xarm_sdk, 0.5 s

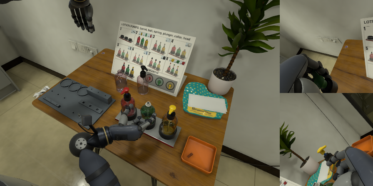R 449 -74 157, 99 -10 -9, -10 -100 0, 53, tips 15 0 124, 16 92 126, 6 43 74, -10 40 66, -21 39 60. L 650 234 333, 0 0 -100, -71 -71 0, 21, tips 15 -29 124, 21 -66 125, 4 -63 125, -12 -59 122, -27 -62 109. Base. Camera 136 -197 604, 64 27 -72, 37 -93 -1
right.set_servo_cartesian([449.1, -74.0, 157.2, -179.3, -84.9, -6.2])
right.set_gripper_position(468)
right.move_thumb(15.3, -0.2, 124.4)
right.move_index(15.6, 91.9, 125.7)
right.move_middle(5.9, 43.4, 74.4)
right.move_ring(-9.9, 40.0, 66.0)
right.move_little(-21.2, 38.9, 59.5)
left.set_servo_cartesian([649.5, 234.2, 333.0, 180.0, 0.4, -45.1])
left.set_gripper_position(185)
left.move_thumb(15.1, -28.7, 124.2)
left.move_index(21.1, -66.5, 125.4)
left.move_middle(4.1, -62.6, 125.3)
left.move_ring(-12.4, -59.5, 121.7)
left.move_little(-27.2, -61.6, 109.3)
base.move(0.0, 0.0, 0.0)

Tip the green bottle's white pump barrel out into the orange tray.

right.set_servo_cartesian([476.4, -78.0, 150.5, -179.2, -84.9, -6.3])
right.set_gripper_position(204)
right.move_thumb(15.2, 21.3, 124.4)
right.move_index(15.6, 74.7, 125.5)
right.move_middle(5.8, 42.8, 75.0)
right.move_ring(-9.9, 40.0, 66.2)
right.move_little(-20.9, 38.9, 59.5)
left.set_servo_cartesian([649.6, 234.2, 333.1, 180.0, 0.4, -45.1])
left.set_gripper_position(49)
left.move_thumb(17.3, -48.8, 118.1)
left.move_index(20.2, -51.6, 120.6)
left.move_middle(4.8, -57.7, 123.0)
left.move_ring(-12.4, -59.8, 121.7)
base.move(-0.1, 0.0, 0.0)
